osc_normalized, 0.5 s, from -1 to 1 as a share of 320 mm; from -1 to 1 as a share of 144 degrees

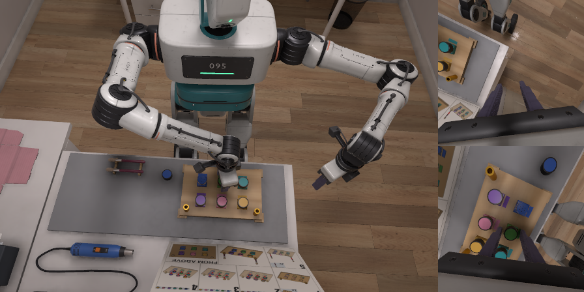R 390 27 53, 0 0 -100, -98 -19 0, 50. L 418 350 130, 0 0 -100, -50 87 0, 49. Base. Camera 706 -34 989, -43 5 -90, 2 100 5

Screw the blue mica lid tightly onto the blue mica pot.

[0.000, -0.005, 0.066, 0.000, 0.000, 0.011, 0.18, 0.000, 0.000, 0.000, 0.000, 0.000, 0.000, 0.24, 0.000, 0.000, 0.000]
